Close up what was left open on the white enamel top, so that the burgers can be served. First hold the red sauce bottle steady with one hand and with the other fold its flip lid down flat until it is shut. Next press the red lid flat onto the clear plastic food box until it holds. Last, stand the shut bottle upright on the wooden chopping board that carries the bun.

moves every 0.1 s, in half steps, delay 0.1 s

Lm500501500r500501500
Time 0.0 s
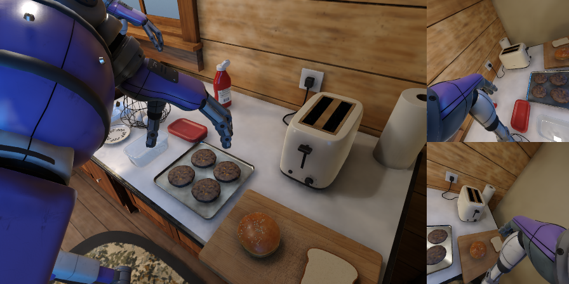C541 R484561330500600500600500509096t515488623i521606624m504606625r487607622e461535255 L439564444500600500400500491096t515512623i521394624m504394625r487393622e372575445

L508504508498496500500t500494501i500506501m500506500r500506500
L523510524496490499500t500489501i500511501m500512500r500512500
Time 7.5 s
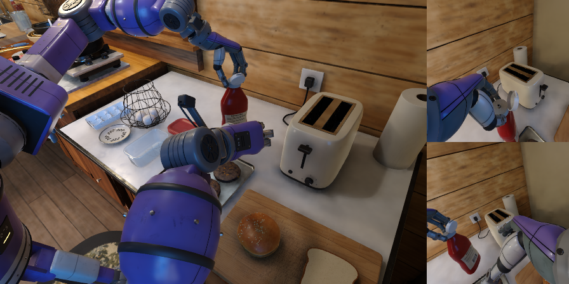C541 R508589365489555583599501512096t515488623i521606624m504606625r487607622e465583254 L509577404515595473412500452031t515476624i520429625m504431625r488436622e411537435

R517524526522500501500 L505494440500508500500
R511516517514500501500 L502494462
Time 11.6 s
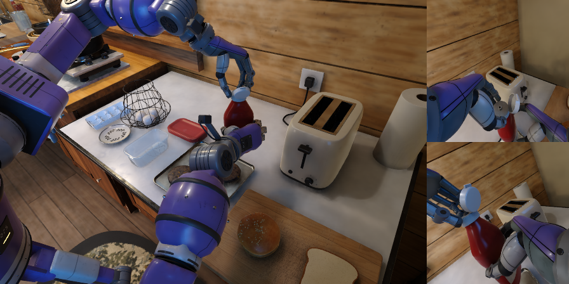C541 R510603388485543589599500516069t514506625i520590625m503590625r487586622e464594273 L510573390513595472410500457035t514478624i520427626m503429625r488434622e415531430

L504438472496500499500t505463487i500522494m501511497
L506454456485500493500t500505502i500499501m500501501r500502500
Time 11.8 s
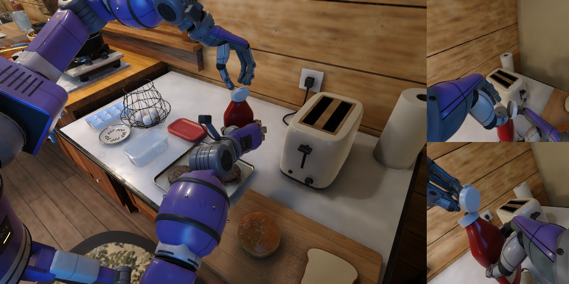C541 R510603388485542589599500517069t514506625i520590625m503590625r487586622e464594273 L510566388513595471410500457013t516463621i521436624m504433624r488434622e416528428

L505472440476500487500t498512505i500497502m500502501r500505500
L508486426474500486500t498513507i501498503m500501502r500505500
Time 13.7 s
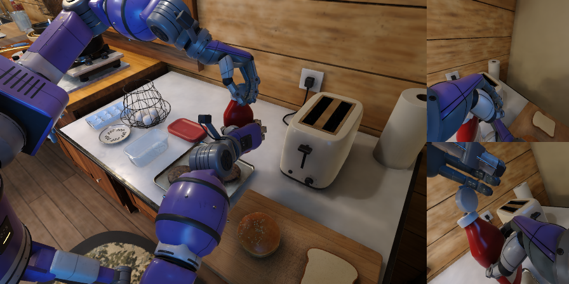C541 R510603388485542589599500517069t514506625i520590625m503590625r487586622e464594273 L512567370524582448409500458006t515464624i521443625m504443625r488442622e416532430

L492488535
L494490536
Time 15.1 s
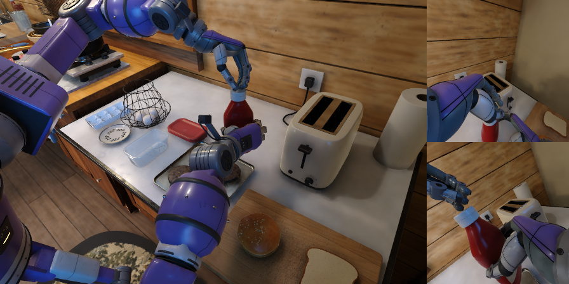C541 R510602388485542589599500517069t515506625i520590625m503590625r487586622e464594273 L510566385524582448409500458006t515464624i521443625m504443625r488442622e410537436

L500462498
L498476500
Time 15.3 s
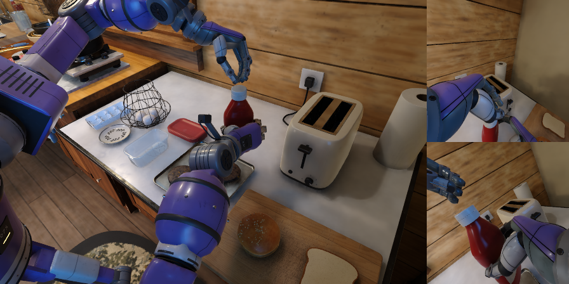C541 R510602388485542589599500517069t515506625i520591625m503590625r487586622e464594273 L510561385524582448409500458006t515464624i521443625m504443625r488442622e410535435

hold
hold
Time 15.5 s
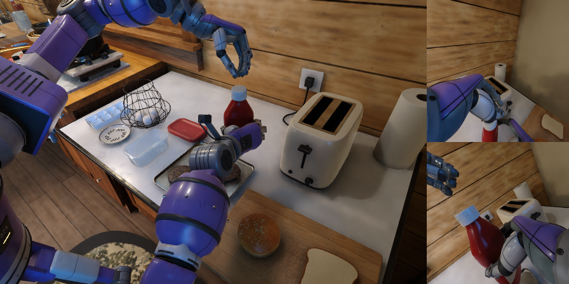C541 R510603388485542589599500517069t515506625i520591625m503590625r487586622e464594273 L510560385524582448409500458006t515464624i521443625m504443625r488442622e410535435

L500500500
hold
Lt500508502i501488502m500495501r500499500
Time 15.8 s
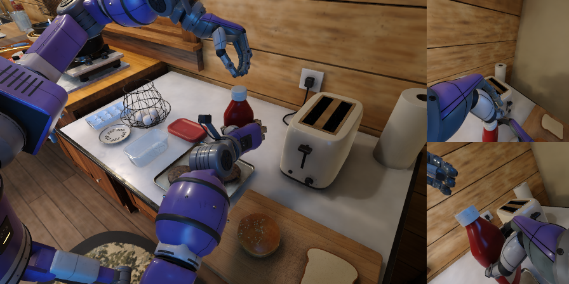C541 R510603388485542589599500517069t515506625i520591625m503590625r487586622e464594273 L510560385524582448409500458006t515464624i521443625m504443625r488442622e410535435

Lt498531502i501463500m499476502r499487502
Lt498553495i500446492m499450496r498462500
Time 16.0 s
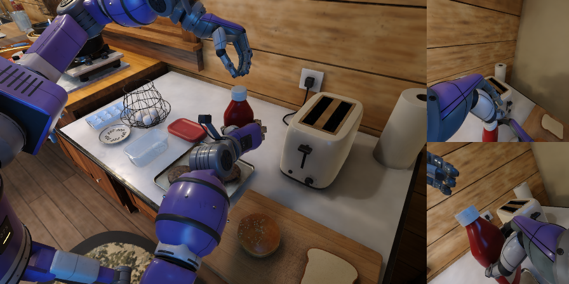C541 R510603388485542589599500517069t515506625i520591625m503590625r487586622e464594273 L510560385524582448409500458026t514473627i522429627m504435627r487439622e410535435

Lt500560483i499446483m500440486r499441490
Lt500544480m501453482r501447484
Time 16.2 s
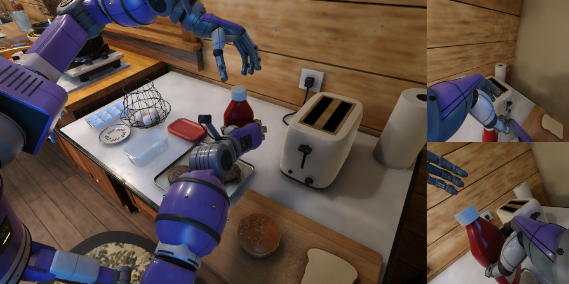C541 R510603388485542589599500517069t515506625i520591625m503590625r487586622e464594273 L510560385524582448409500458096t514513622i521390620m503396623r486406622e410535435

Lt500522485i500480487r502468486
Lt501508492m500490492
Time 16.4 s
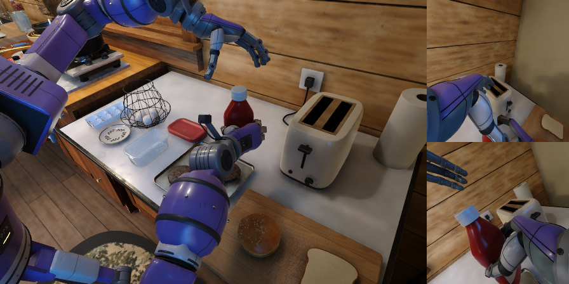C541 R510603388485542589599500517069t515506625i520591625m503590625r487586622e464594273 L510560385524582448409500458096t514534609i521375610m504373611r487377610e410535435

Lm500496497r500492494
R501498496 L498502502t501498502i500503503m500503503r500502502
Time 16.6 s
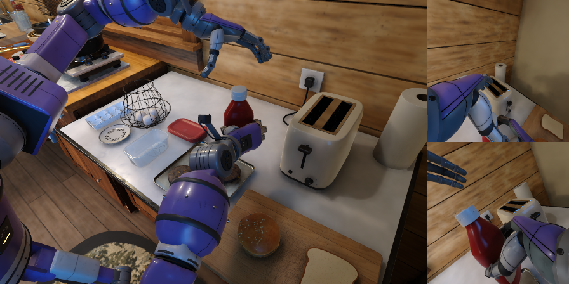C541 R510603388485542589599500517069t515506625i520591625m503590625r487586622e464594273 L510560385524582448409500458096t515536606i521370607m504370608r488373608e410535435

R508498481500502500500 L490512510502498502500t500492507i500510508m500510508r500509507
R519498463500504498500t504547489r501493499 L480528524505494503500t500489509i500512510m500512510r500511509
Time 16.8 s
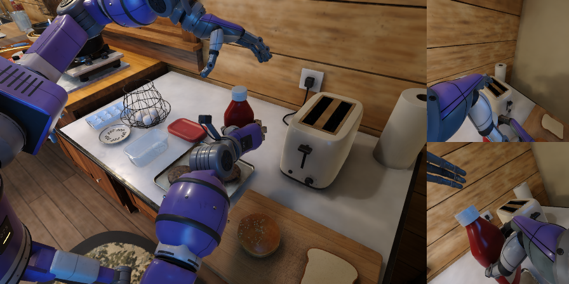C541 R511603387485542589599500516069t515506625i520591625m503590625r487586622e464594272 L509561386524582449410500457096t515533609i521374611m504374612r488376610e409536435

R531500443500506498500 L470544541509492506500t500489508i500512508m500511508r500505504
R539502429500508500500 L462558551510490508500t500492506i500505504m500505504r500505503
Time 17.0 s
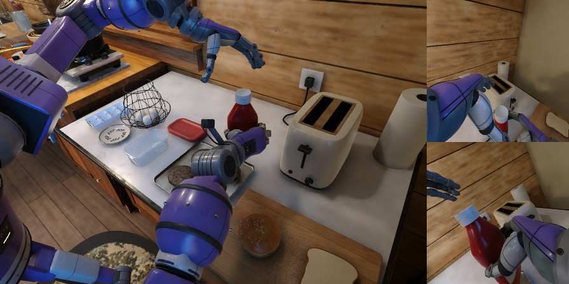C541 R514603381488542590599499514069t515505625i520590625m503590625r487586622e463594267 L506566391524585452411499454096t515526615i521382617m504382618r488382615e406538437

R545502420500510500500 L457566554510490508500t500495503i500504502m500504502
R546500416500510498500 L457566556512490509500t500501500r500503502
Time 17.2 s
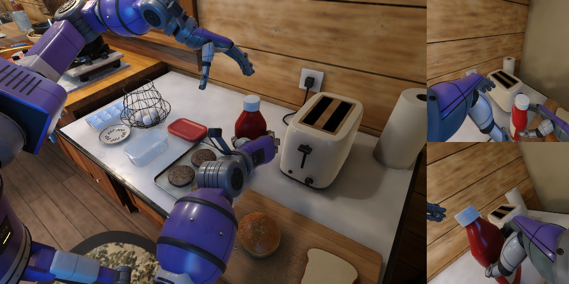C541 R519604372491543590599499510069t515505625i520590625m503590625r487586621e463594261 L501573397523587456413499451096t515521618i521384618m504384620r488384616e402542440

R546500414500510498500 L454568559512488511500t500492502i500511504m500507502
R546500414500510500500 L454568557512488511500t500503498i500500501m500500501
